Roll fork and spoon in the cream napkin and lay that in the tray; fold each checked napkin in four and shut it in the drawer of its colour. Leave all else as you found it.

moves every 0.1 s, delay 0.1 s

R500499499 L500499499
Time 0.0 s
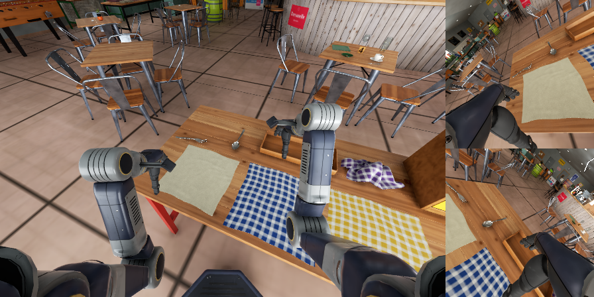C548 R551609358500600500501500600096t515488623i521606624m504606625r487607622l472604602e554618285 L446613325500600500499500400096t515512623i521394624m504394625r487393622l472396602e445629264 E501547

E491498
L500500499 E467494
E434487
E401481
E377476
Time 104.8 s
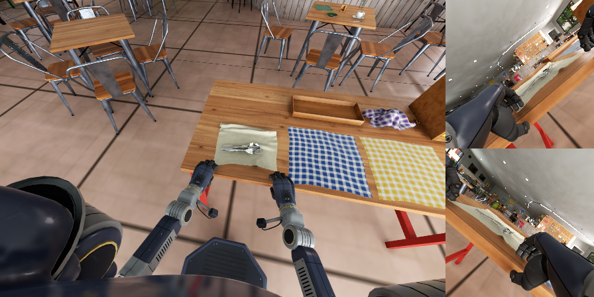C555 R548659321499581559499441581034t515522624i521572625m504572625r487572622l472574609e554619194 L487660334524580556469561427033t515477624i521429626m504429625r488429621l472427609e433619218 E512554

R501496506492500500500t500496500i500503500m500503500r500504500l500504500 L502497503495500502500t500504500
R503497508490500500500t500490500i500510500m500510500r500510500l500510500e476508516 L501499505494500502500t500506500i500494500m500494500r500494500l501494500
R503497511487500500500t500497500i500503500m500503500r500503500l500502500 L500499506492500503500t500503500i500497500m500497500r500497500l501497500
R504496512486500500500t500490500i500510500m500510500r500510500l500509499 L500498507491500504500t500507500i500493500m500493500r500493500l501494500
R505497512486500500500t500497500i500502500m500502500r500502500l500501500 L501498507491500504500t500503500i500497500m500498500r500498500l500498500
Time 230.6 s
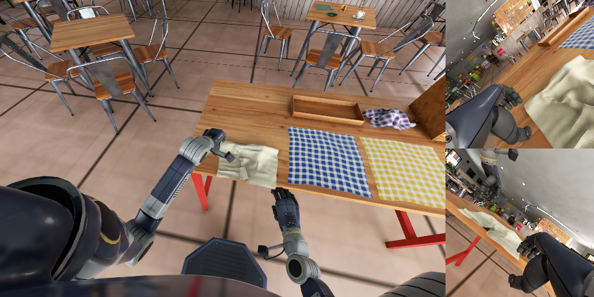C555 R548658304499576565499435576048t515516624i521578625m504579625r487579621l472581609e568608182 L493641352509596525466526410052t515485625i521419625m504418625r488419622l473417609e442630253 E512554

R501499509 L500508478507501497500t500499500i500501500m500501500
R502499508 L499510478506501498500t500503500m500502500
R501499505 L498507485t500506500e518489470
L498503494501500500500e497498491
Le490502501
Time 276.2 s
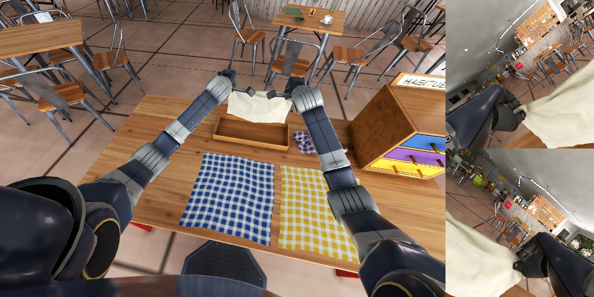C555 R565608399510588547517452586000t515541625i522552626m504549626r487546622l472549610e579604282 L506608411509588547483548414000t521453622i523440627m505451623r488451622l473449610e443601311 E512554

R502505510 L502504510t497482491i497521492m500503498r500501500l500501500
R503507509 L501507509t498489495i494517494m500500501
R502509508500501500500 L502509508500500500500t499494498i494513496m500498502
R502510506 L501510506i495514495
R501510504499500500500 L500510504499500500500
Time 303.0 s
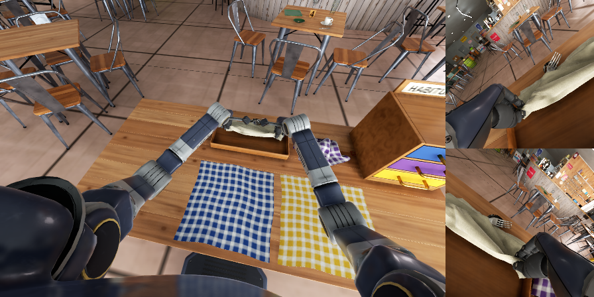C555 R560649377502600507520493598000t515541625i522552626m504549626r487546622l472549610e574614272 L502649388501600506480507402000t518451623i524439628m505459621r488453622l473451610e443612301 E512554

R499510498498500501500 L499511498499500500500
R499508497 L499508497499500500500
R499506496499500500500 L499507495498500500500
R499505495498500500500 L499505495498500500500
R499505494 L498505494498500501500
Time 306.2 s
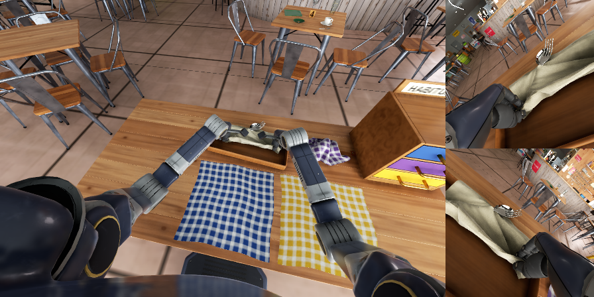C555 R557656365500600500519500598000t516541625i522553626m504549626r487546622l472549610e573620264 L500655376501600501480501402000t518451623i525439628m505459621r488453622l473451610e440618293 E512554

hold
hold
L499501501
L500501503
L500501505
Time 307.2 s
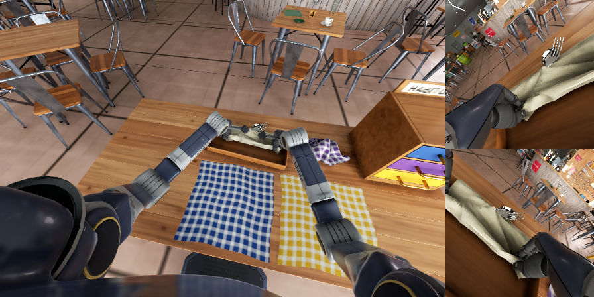C555 R557656365500600500519500598000t516541625i522553626m504549626r487546622l472549610e573620264 L501655381501600501480502402000t518451623i524439628m505459621r488453622l473451610e442615297 E512554

L502499509501500500500
L503499508
L503499507501500500500
L502500507501500500500
L502500507501500500500
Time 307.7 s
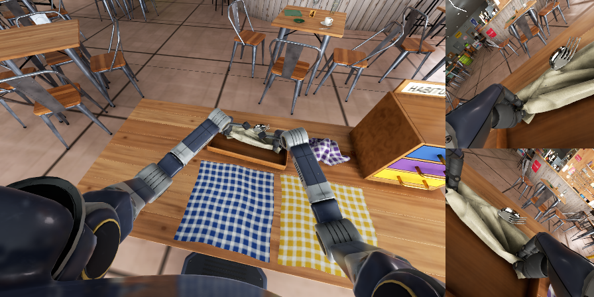C555 R558656365500600500519500598000t516541625i522553626m504549626r487546622l472549610e573620264 L502655386501600503480503402000t518451623i524439628m505459621r488453622l473451610e444613300 E512554

L502499506
L502499506502500500500
L503499506
L503499506
L503499506501500499500
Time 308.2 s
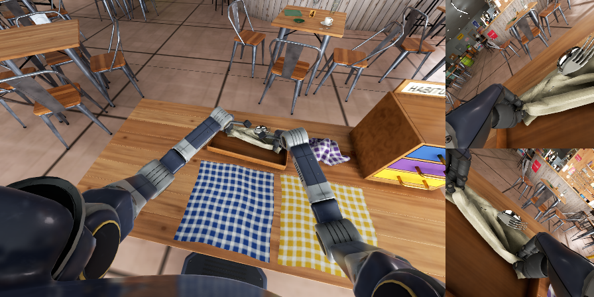C555 R558656364500600500519500598000t516541625i522553626m504549626r487546622l472549610e573620264 L504655390501600504480504402000t518451623i524439628m505459621r488453622l473451610e446611303 E512554

R499500499 L502499506
L502500506501500500500
L502499506
L502499505501500500500
L502500504e501494506
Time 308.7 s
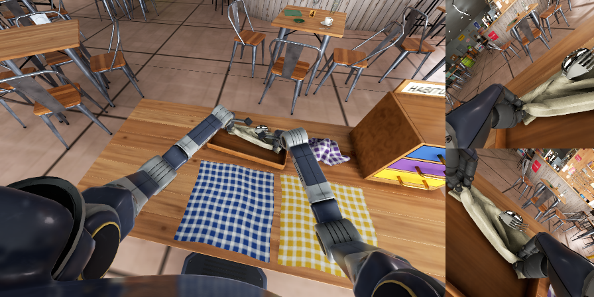C555 R557656364500600500519500598000t516541625i522553626m504549626r487546622l472549610e572620264 L505654393501600506480506402000t518451623i524439628m505459621r488453622l473451610e447609305 E512554

L502500504
L501500503
L501500502501500500500
hold
hold
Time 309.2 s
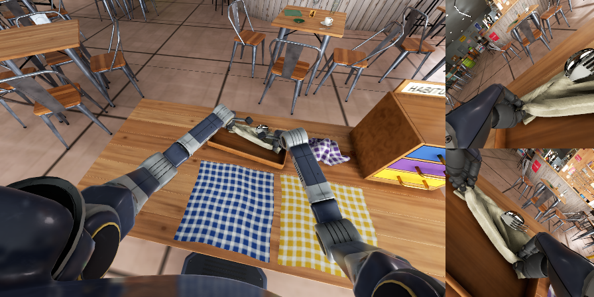C555 R557656364500600500519500598000t516541625i522553626m504549626r487546622l472549610e572620264 L506655395501600507480507402000t518451623i524439628m505459621r488453622l473451610e447608306 E512554

hold
hold
Lt501476487i495527489m501500500
Lt500480490i495525491m500499501
Lt501477488i495527490
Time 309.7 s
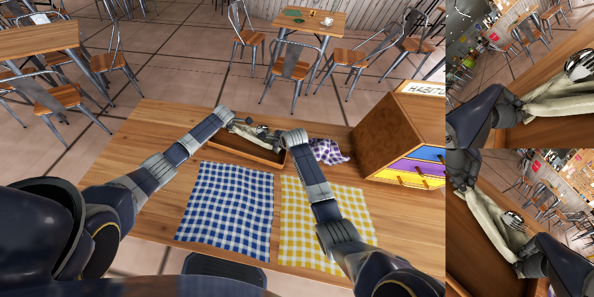C555 R557656364500600500519500598000t516541625i522553626m504549626r487546622l472549610e572620264 L506655395501600507480507402000t518451623i523439628m505458622r488453622l473451610e447608306 E512554

Lt502474485i496529488m500502499
Lt502472484i496530488
Lt500480490i494525491m500499500
R499500499 Lt500485493i495522492m500498501
Lt500483492i498524492m500499501
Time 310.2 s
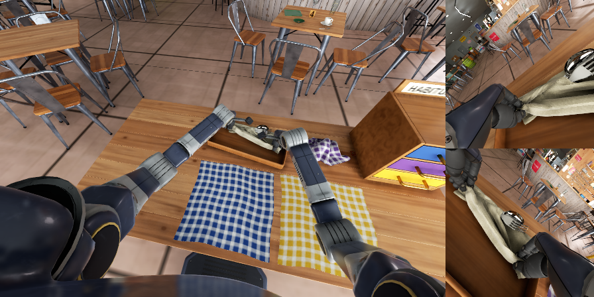C555 R557656364500600500519500598000t516541625i522553626m504549626r487546622l472549610e572620264 L506655395501600507480507402000t517451623i519438628m505458621r488453622l473451610e447608306 E512554

Lt500486494i501523493m500498502
Lt499487495i498522493
Lt498488495i495520493m500497501
hold
Lt499486494i496521493m500498501
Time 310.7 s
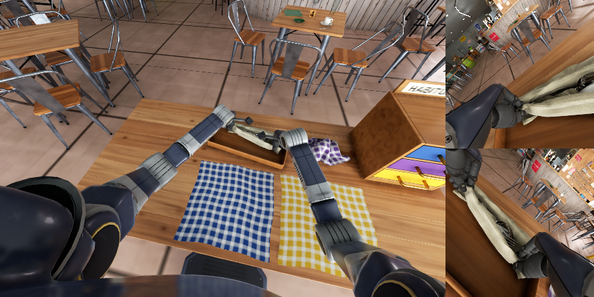C555 R557656364500600500519500598000t516541625i522552626m504549626r487546622l472549610e572620264 L506655395501600507480507402000t518451623i523439628m505458622r488453622l473451610e447608306 E512554

Lt500486494i497522493
Lt500485493i497523492
R501499501 L499499500t500483493m500499501
R502499503 Lt500482492i498524492
R502498505 L499499500t500482491m500499500
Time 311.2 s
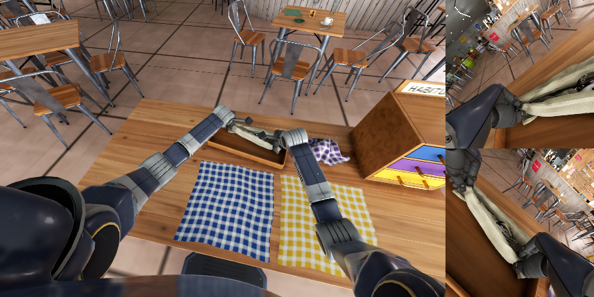C555 R557656365500600500519500598000t516541625i522552626m504549626r487546622l472549610e573619264 L506655395501600507480507402000t518451624i522439628m505458622r488453622l473451610e447608306 E512554

R502498506501500499500 Lt500481491i497525491
R502498507 L500500500t500480490
R502498507501500500500e505494508 L500499500t501479490i494524491m500501500
R503498507 L500499501t501478490
R503498507501500500500 L500499501i500527490
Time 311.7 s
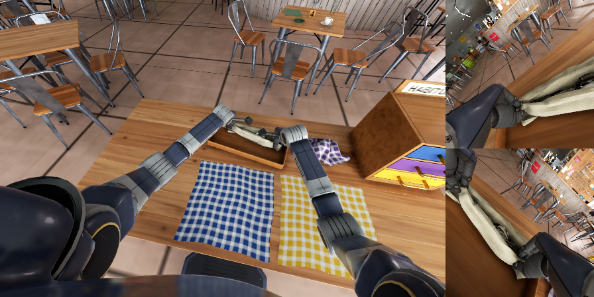C555 R559655369500600501519499598000t516541625i522552626m504549626r487546622l472549610e574617267 L506655396501600507480507402000t517452624i527442628m505458622r488453622l473451610e448607306 E512554

R502498508501500500500 L500500501t501477489i493524491
R502497508502500500500 Lt501476488
R502498507 L499499501i495526490
R502499507 L499499501t502475487
R502499508501500499500 Lt502474487m500501499
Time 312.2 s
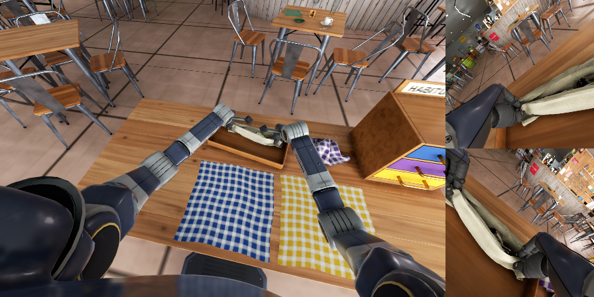C555 R560655374500600503519497598000t516541625i522552626m504549626r487546622l472549610e574615271 L506655397501600507480507402000t517452624i523440628m505458622r488453622l473451610e448606307 E512554

R502499509 L500500501t502473486i496528489
R502500509 Lm500502499
R502499509501500500500 L499499501t502472485i495528489
R502499509 L499499501
R502500509501500500500 L499499501t503471485
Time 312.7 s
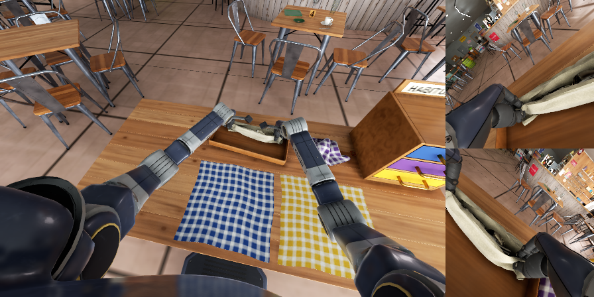C555 R561655379501600504519496598000t516541625i522552626m504549626r487546622l472549610e574612275 L506655398501600507480507402000t516452624i523440628m504459622r488453622l473451610e449606308 E512554

R502499509 Lt503470484i495529488
R502499509501500500500 L500499501
R502499509 L500499501t503470483m501502498
R502500508501500500500 L500499501
R502499507
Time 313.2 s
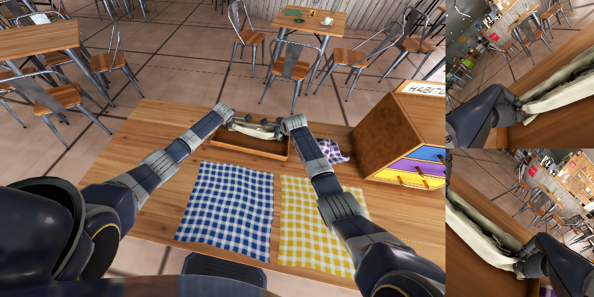C555 R562655385501600506519494598000t516541625i522552626m504549626r487546622l472549610e574609279 L506655399501600507480507402000t518451624i526441628m506457623r488453622l473451610e449605308 E512554

R502499506501500500500
R501500505 L500500500
R500499503501500499500
R500499502
hold
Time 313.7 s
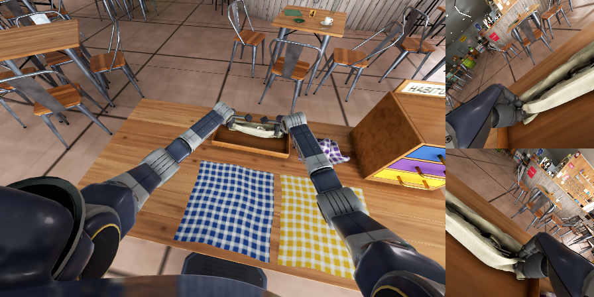C555 R563655387502600507519493598000t516541625i522552626m504549626r487546622l472549610e573608281 L506655399501600507480507402000t518451624i526441628m506457623r488453622l473451610e449605308 E512554

hold
hold
hold
hold
hold
R500498497 L499498497
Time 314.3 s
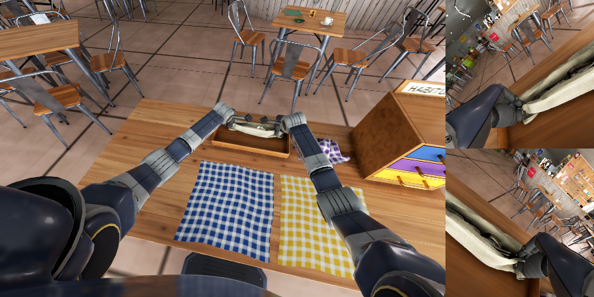C555 R563655388502600507519493598000t516541625i522552626m504549626r487546622l472549610e573608281 L506655399501600507480507402000t518451624i526441628m506457623r488453622l473451610e449605308 E512554

R499496496 L499496496
R499495495 L498495495
R499495494501500500500 L497494494
R498495493 L497494493501500500500
R498494492 L498493493
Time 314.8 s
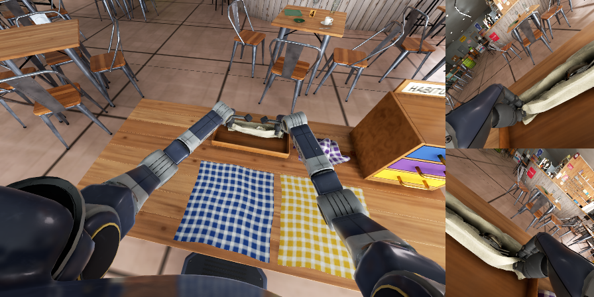C555 R563653386502600508519492598000t516541625i522552626m504549626r487546622l472549610e574610278 L505653397501600507480507402000t518451624i526441628m506457623r488453622l473451610e447607307 E512554

R498493492 L498494493
R498493493 L498493493
R498493493501500500500 L498492493501500499500
R498492492 L498491492
R498491491502500500500 L498491491501500500500
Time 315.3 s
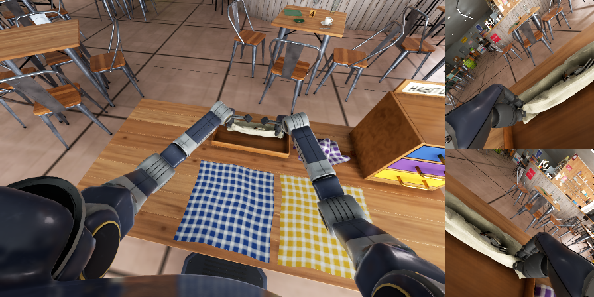C555 R562649382502600509519491598000t516541625i522552626m504549626r487546622l472549610e574612275 L504649393502600509480509402000t518451624i526441628m506457623r488453622l473451610e445609304 E512554

R498490491 L498489491502500500500
R498489490501500499500 L498489491
R497488491502500499500 L498490490502500500500
R498490492 L498490491
R498491493501500500500 L498490492501500499500
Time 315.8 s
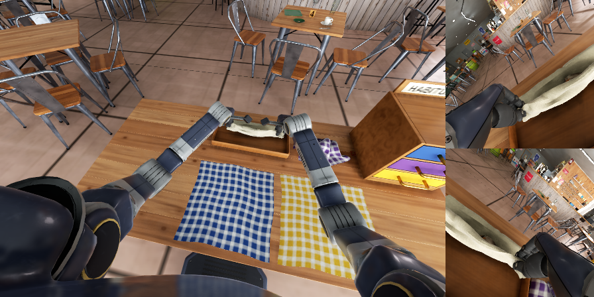C555 R561644378503599512519488597000t516541625i522552626m504549626r487546622l472549610e575614271 L503644389502599512480512403000t518451624i526441628m506457623r488453622l473451610e442612301 E512554

R499492494501500500500 L498492494501500499500
R499494495e503500498 L498494495501500500500
R499496496e503499499 L499496497
Re502499500
hold
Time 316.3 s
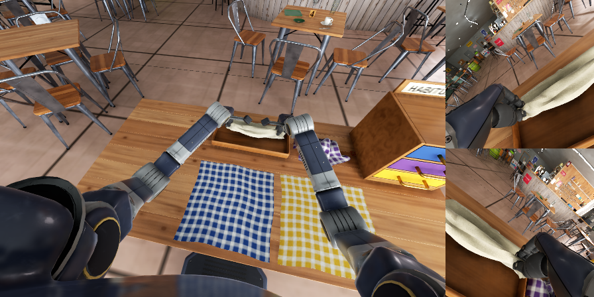C555 R560641376503599513519486597000t516541625i522552626m504549626r487546622l472549610e576615270 L503641387503599513480514403000t518451624i526441628m506457623r488453622l473451610e442613300 E512554

hold
hold
hold
hold
hold
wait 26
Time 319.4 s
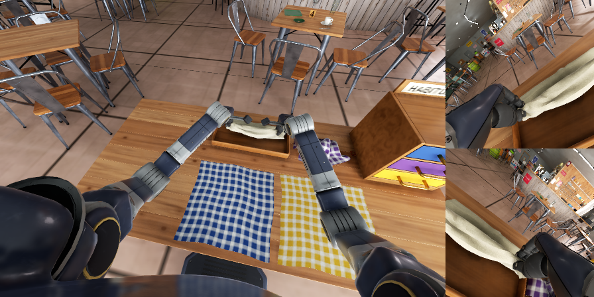C555 R560641376503599513519487597000t516541625i522552626m504549626r487546622l472549610e576615270 L503641387503599513480514403000t518451624i526441628m506457623r488453622l473451610e442613300 E512554

hold
hold
hold
hold
hold
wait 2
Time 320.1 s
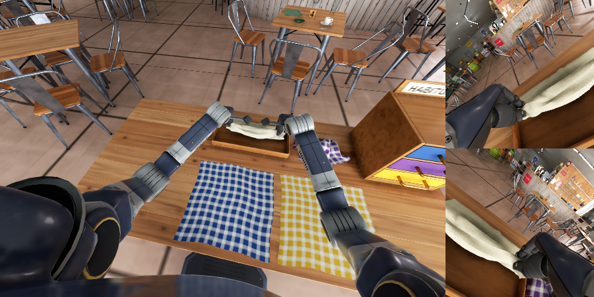C555 R560641376503599513519487597000t516541625i522552626m504549626r487546622l472549610e576615270 L503641387503599513480514403000t518451624i526441628m506457623r488453622l473451610e442613300 E512554

hold
hold
hold
hold
hold
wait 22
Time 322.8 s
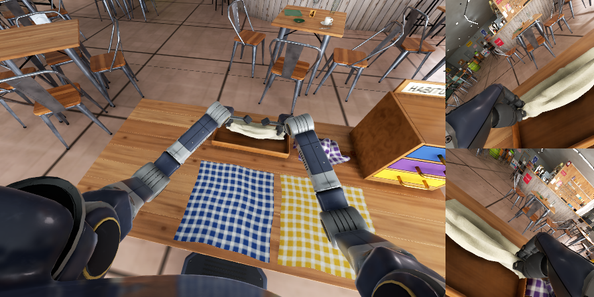C555 R560641376503599513519487597000t516541625i522552626m504549626r487546622l472549610e576615270 L503641387503599513480514403000t518451624i526441628m506457623r488453622l473451610e442613300 E512554

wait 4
R499497497501500500500 L499497497501500500500
R498495494 L499495494
R498494492502500499500 L498494492501500499500
R499493492 L498493491501500499500
R498492491 L498492490502500500500
